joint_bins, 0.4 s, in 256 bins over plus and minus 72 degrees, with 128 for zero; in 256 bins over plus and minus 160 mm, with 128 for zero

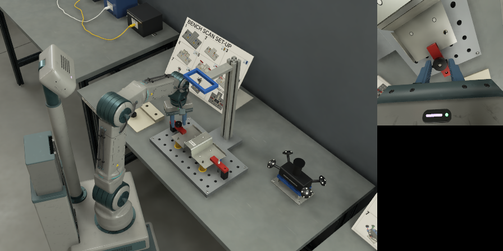R joints -40 5 -5 108 0 67 126, 392 240 92, 0 0 -100, -100 1 0, 37. Torso joints 271. Base. Camera 4 -1141 1504, 21 68 -70, 96 -28 2

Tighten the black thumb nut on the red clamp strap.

133 128 134 128 127 128 39 87 128 128 128 128
